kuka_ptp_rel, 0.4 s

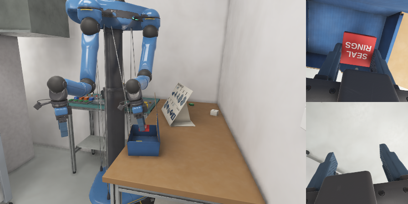R joints 35 10 98 0 -111 -125, 407 -447 142, -4 3 -100, 100 0 -4, 80. L joints -39 29 65 -13 -98 97, 510 -73 131, 10 21 -97, 86 -51 -3, 54. Torso joints 842. Base. Camera 1324 -518 507, -82 51 -25, 52 85 3

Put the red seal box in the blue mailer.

R: PTP_REL {A1 0.09, A2 0.01, A3 -0.04, A4 0.03, A5 0.03, A6 -0.08}
L: PTP_REL {A1 2.70, A2 3.66, A3 -21.61, A4 -0.50, A5 19.02, A6 1.32}
L: GRIP(48.7)
